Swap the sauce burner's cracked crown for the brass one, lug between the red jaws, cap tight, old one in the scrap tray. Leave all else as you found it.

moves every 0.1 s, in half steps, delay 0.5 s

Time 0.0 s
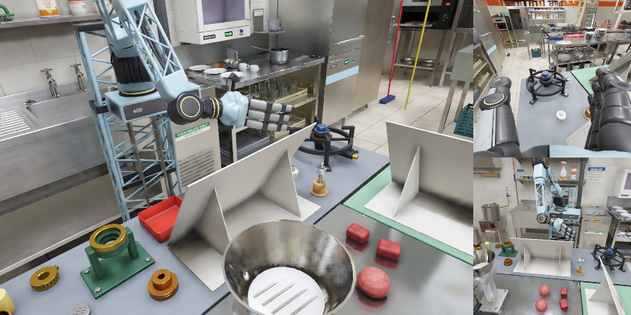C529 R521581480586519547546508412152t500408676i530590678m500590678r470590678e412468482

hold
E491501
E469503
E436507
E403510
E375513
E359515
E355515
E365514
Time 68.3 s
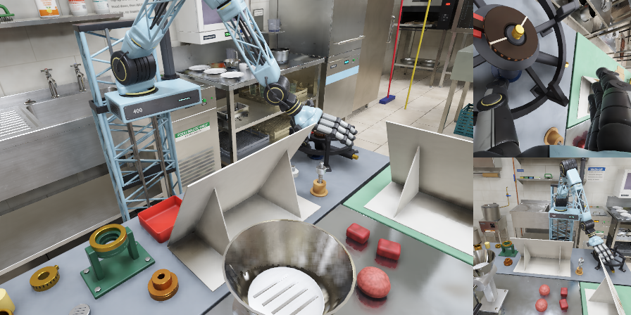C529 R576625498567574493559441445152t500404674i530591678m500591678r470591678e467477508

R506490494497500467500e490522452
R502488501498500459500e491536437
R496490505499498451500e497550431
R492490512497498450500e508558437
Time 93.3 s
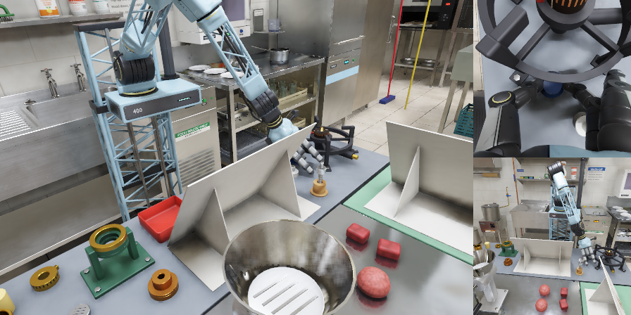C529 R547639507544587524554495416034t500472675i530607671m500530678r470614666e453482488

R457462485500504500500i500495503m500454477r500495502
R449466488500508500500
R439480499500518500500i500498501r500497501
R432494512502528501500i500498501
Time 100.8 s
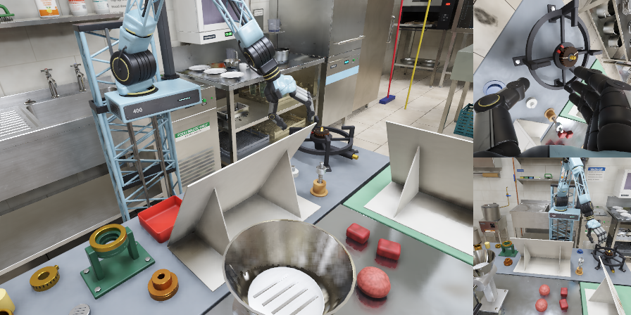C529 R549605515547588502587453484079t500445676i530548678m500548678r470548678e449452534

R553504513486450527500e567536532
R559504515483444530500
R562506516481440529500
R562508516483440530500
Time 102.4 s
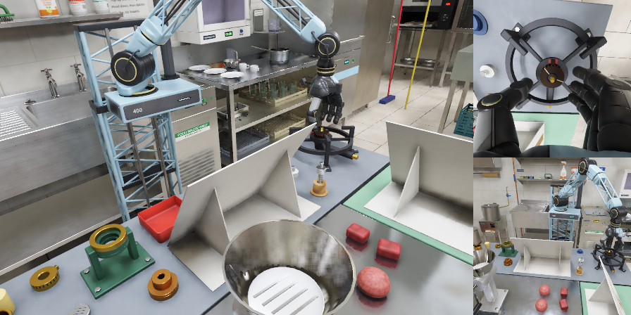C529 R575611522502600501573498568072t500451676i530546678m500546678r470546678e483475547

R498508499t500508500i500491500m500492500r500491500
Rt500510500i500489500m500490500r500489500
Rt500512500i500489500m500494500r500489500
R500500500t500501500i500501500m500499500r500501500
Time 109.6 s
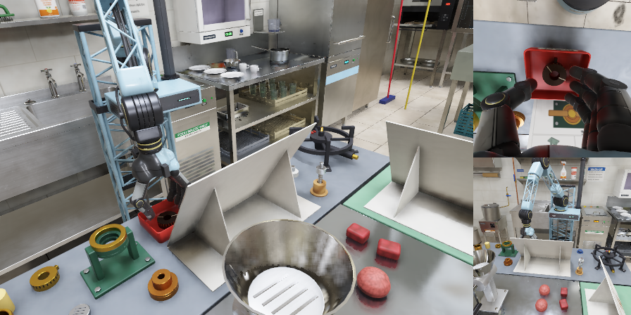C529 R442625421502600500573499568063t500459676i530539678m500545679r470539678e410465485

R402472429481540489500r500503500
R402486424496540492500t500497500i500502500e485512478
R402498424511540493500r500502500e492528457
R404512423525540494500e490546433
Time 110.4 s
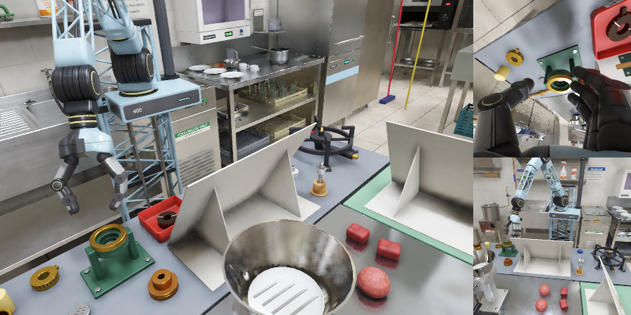C529 R407605395505592461597504522070t500453676i530545678m500546678r470545678e395454498

R457568466520516497500
R479574482511508500500
R493560495
R499534502
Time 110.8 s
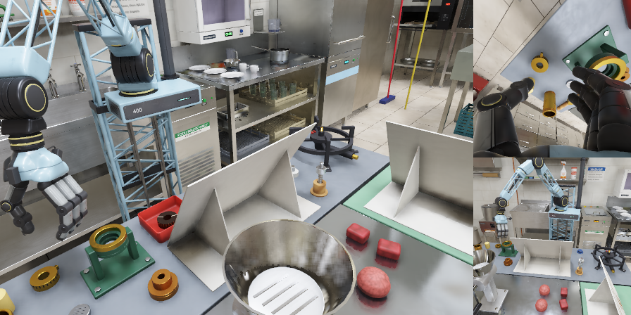C529 R387609380501599483600498494071t500452676i530546678m500546678r470546678e392467481

R499512502498500499500
hold
hold
R504516508500502500500
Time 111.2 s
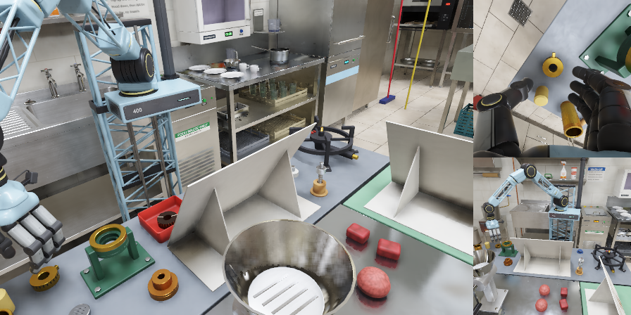C529 R378622372502600500598498481071t500452676i530546678m500546678r470546678e388484465

R506532513
R506546513500502500500
R503546510500502500500
R502542507500502500500
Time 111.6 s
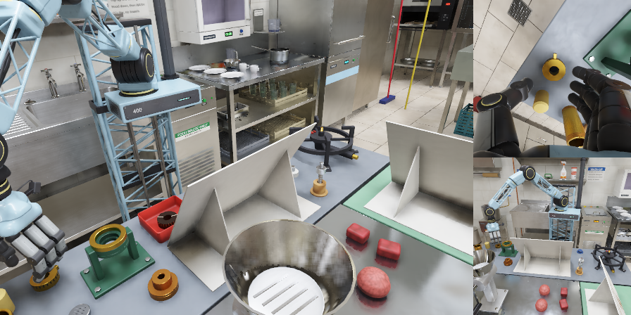C529 R377626372502600500598498481071t500452676i530546678m500546678r470546678e388486464

R502532501t500502500i500498500m500498500r500498500
R502520501t500505500i500495500m500495500r500495500
R500508500t500509500i500492500m500491500r500492500
Rt500511500i500490500m500489500r500490500
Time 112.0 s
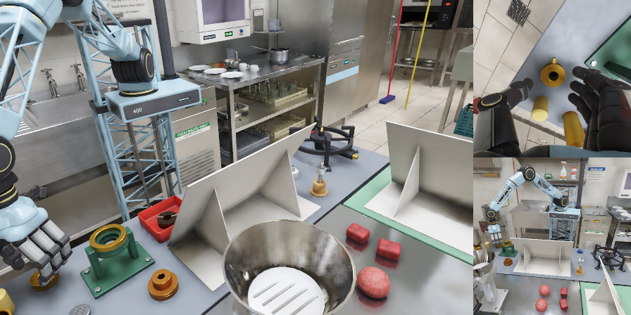C529 R378632374502600500598498480071t500452676i530546678m500546678r470546678e388488462

Rt500512500i500489500m500494500r500489500
Rt500501500i500501500m500499500r500500499
Rt500511497i500498499m500493498r500497499
Rt500522493i500493498m500486497r500493498
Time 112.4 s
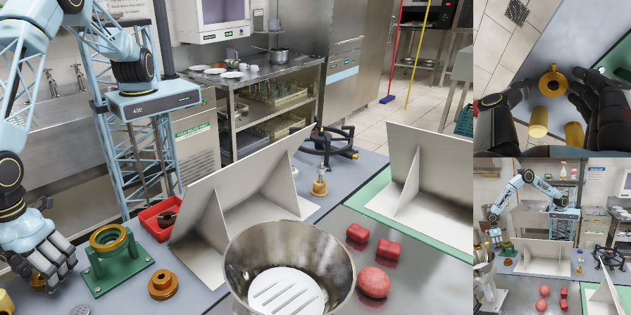C529 R379639375502600500598498479068t500453676i530544678m500544678r470545678e388492460

Rt500528491i500487497m500483496r500488498
R500496500t500524492i500490498m500481496r500491498
R500478500t500526491i500489497m500470493r500488497
R500454500i500489498m500469493
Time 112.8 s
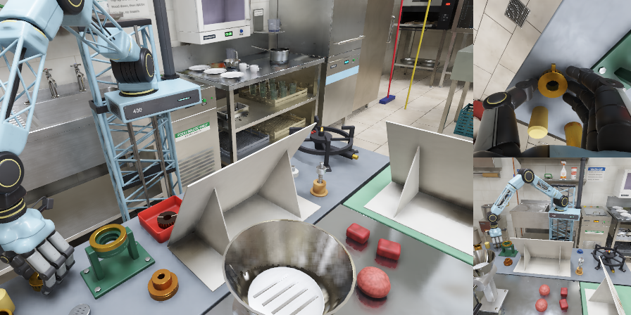C529 R378639375502600500598498479055t500461676i530534678m500539679r470534678e388492460

R501428503m500469493
R506414506498500499500t500526491i500491498e515450535
R527416525490496499500e529430555
R550428550484492498500
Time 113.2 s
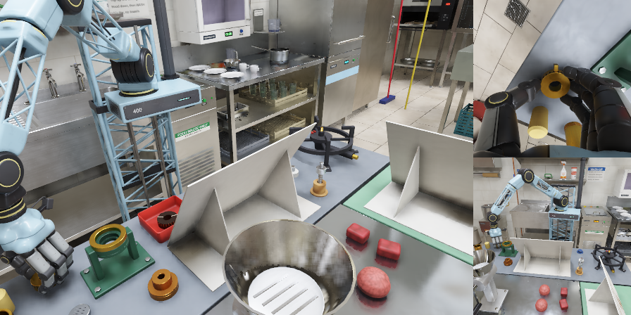C529 R378639375502600500598498479052t500468674i530528676m500543679r470528676e388492460

R567442569477488498500
R572450572473488499500
R577454576473488497500
R582452580472486496500
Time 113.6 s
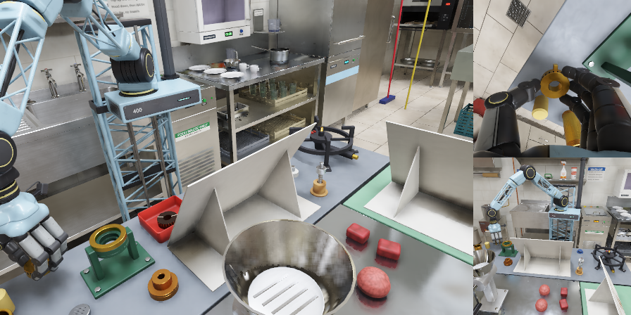C529 R379626375502600499598498479051t500467675i530526676m500542679r470527676e389484465

R584454581472486496500
R586456582472486496500
R588464580476486496500
R591472579480484495500
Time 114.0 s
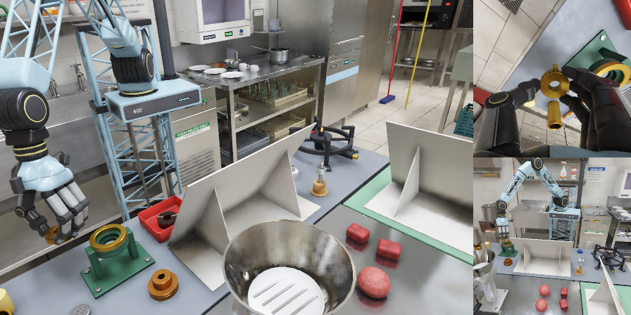C529 R391614387504598482599494487051t500467675i530526676m500542679r470527676e394465483

R596484575487484495500
R600492570491484495500
R604502567496484494500
R602510564500486494500
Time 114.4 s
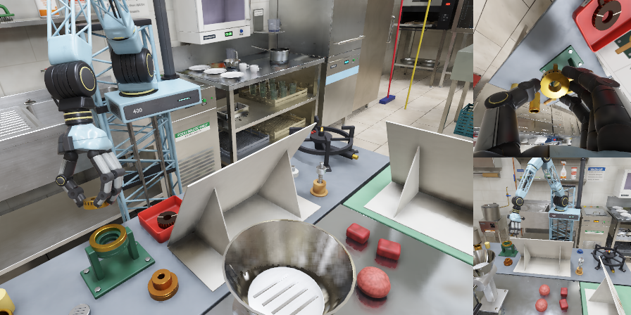C529 R409604404509592462599490498051t500467675i530526676m500542679r470527676e395451504

R603514562502486494500
R604516560502484494500
R603518562504484495500
R603516562504484495500e531506492
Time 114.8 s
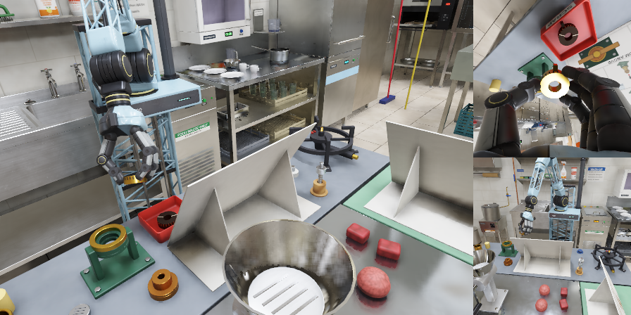C529 R430600420516587453599488511051t500467675i530526676m500542679r470527676e398445516

R604514565504484495500e531506492
R602510566504484495500e532508494
R602508566504484495500e534508499
R601506568502484494500e535508502
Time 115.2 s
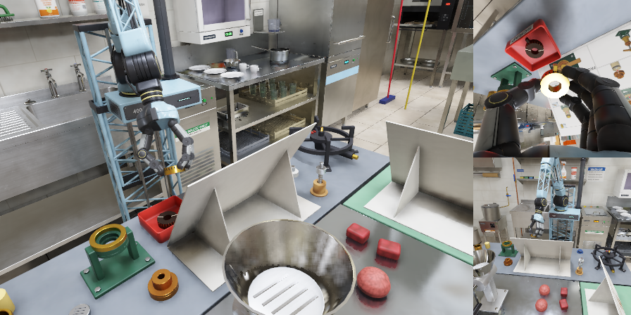C529 R452603434524586455596484522051t500467675i530526676m500542679r470527676e404445518

R600502570502484494500
R598500571505486493500
R597500573505486493500
R597500573504484495500
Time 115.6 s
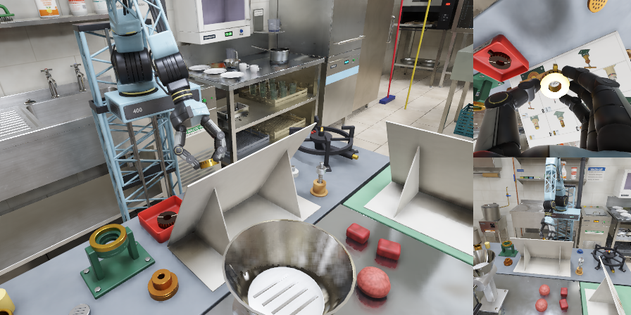C529 R474606448532586460593481532051t500467675i530526676m500542679r470527676e413446517

R599498574504484495500
R598496571503484497500
R584496562503486499500t500526492m500470492r500491498
R567498550504490501500
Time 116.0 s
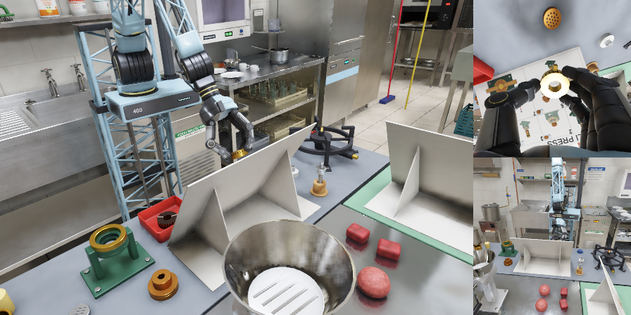C529 R496607463539586466588477541051t500467675i530526676m500542679r470527676e422447519

R554496540504492501500
R550494537505492504500
R544496533504494506500t500525492m500471493r500492498
R540496529504494506500
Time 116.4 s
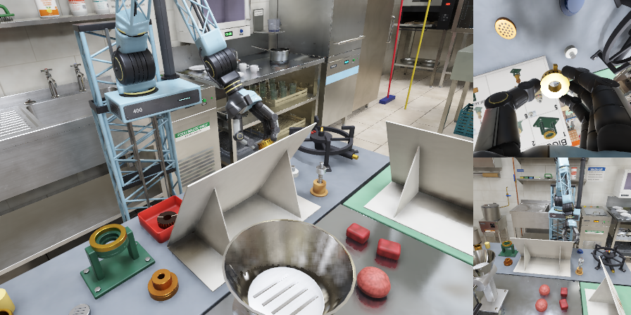C529 R517608478544585473582474550051t500467675i530526676m500541679r470527676e433449523

R536496525502494505500t500524492i500494498m500472493r500493498
R532494522502496505500t500523493
R534494525504496506500
R540494529503494510500r500494498e532510535
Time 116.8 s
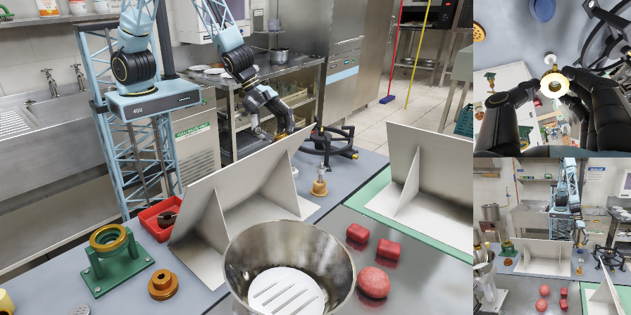C529 R530607488544587478579474555051t500467675i530525676m500541679r470526676e442450530

R553494536505492515500m500473493e540516536
R562492546508492518500e549522535
R573492552509492522500e558530534
R587490559511490527500e571542532
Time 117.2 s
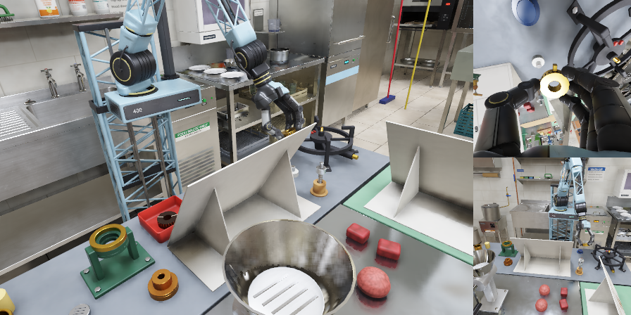C529 R538607494541589482578476558051t500466675i530525676m500541679r470526676e449451539

R598490565513488530500e582556527
R599494567513488530500
R583504559512490526500
R552524538509492516500
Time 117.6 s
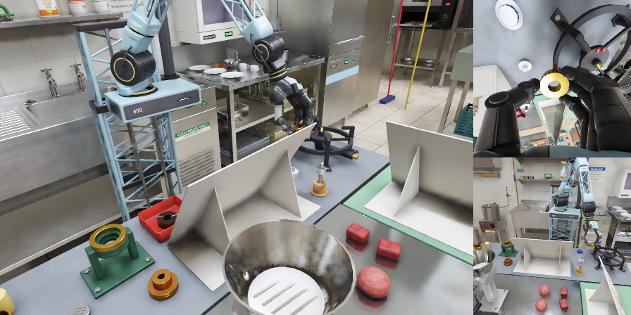C529 R549606502532594488577481561051t500466675i530525676m500541679r470526676e458455546

R526540518504496508500
R509542505
R502532501
R498516499
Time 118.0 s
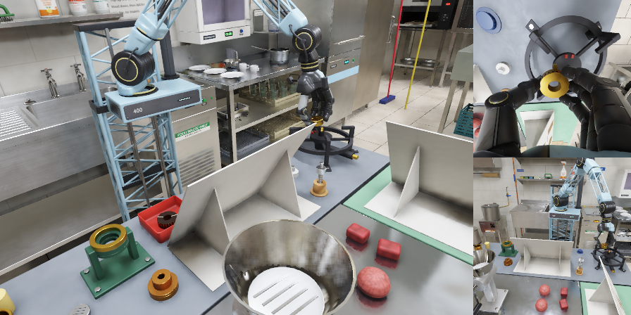C529 R568605516512599498575492566051t500466675i530525676m500541679r470526676e474466552

hold
hold
hold
hold
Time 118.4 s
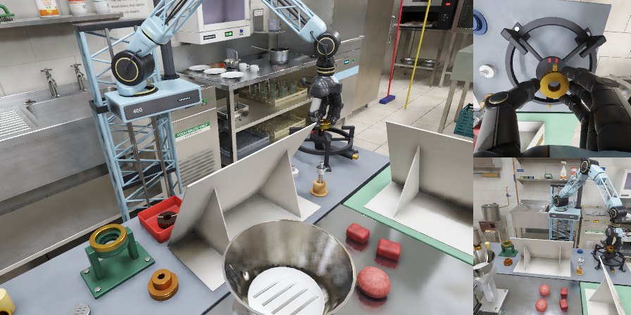C529 R575612521503600502573497568051t500466675i530525676m500541679r470526676e484476552

hold
R498496499
hold
hold
